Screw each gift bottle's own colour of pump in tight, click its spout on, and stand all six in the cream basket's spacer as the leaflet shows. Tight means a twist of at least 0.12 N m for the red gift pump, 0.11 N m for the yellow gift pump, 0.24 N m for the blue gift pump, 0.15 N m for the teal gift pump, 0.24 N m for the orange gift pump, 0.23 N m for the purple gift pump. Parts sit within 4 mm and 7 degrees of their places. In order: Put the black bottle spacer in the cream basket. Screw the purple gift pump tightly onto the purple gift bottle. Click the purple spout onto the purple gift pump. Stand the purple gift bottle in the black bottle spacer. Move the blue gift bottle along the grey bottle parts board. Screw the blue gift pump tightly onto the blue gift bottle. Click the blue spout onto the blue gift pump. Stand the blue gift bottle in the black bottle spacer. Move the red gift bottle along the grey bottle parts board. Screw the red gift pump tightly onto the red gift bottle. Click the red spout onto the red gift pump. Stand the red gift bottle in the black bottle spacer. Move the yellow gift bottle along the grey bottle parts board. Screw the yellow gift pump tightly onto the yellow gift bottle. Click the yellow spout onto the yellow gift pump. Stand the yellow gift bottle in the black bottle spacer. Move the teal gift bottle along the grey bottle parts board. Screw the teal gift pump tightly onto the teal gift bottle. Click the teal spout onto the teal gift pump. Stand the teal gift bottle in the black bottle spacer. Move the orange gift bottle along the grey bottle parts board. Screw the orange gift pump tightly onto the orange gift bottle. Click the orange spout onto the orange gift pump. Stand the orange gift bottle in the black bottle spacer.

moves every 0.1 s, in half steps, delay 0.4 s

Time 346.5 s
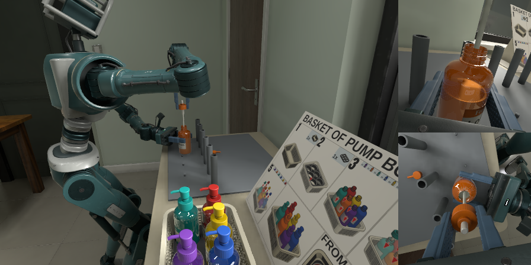C520 R477560475499600499400499495031e491523403 L481591473591501458458500409053e393585560

R500528500
R500518500
R499510498
hold
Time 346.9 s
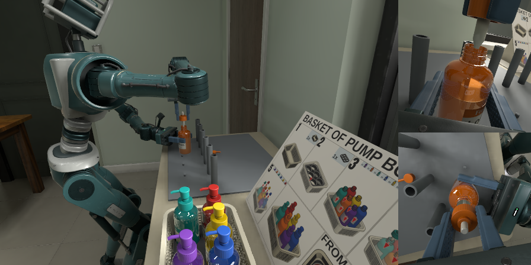C520 R477572475499600499400499495031e491527402 L481591473591501458458500409053e393585560

hold
hold
R503500501
hold
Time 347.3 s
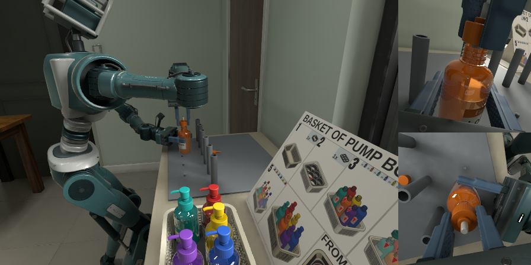C520 R477577475499600499400499495031e490529401 L481591473591501458458500409053e393585560

R502504499
R502506499
R500508500
R500510500
R500510500
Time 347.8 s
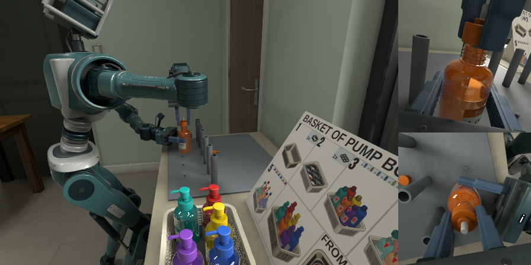C520 R477578475499600499400499495031e490529401 L481591473591501458458500409053e393585560

R500506500
R500506500
R500506500499500498500
R500506500
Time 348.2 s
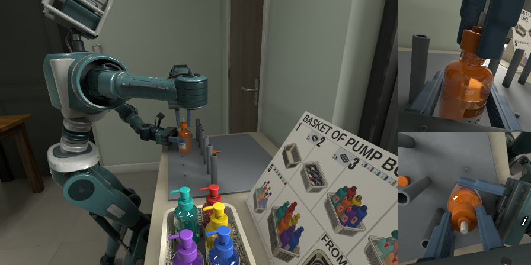C520 R477580475499600499400499495031e490530401 L481591473591501458458500409053e393585560

hold
hold
R502506499500524500500e500494500
R500506500500552500500
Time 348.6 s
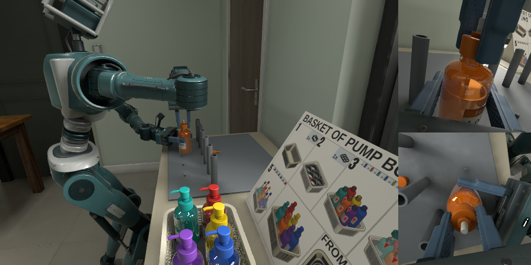C520 R477581475499600499400499495031e490530401 L482591473591500458458500409053e393585560

R500508500500578500500
R500508500500596500500
R502508499500604500500 L500500500500500500500
R502508499500608500500
